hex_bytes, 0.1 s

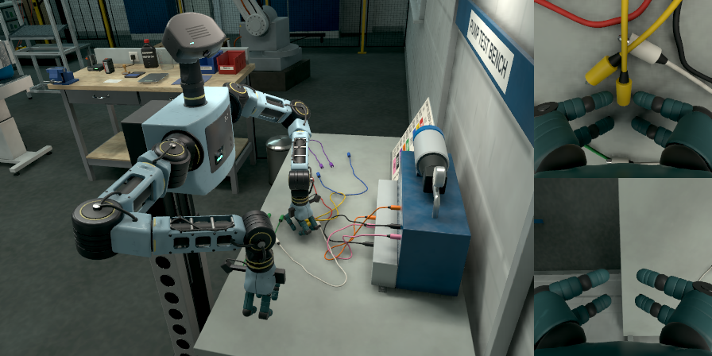R -53 733 674, 0 100 0, 27 0 96, 29, tips 19 -22 109, 19 23 109, -19 23 109, -19 -23 109. L 65 925 1197, 1 100 0, 60 0 -80, 21, tips 19 19 109, 19 -18 109, -19 -18 108, -19 18 108. Base. Camera 917, -3 50 87, 100 6 0

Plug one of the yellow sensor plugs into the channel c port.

800800800800800800BCC800800800800800800800800800800800800800800800800800800E6E800800800800800800800800800800800800800800800
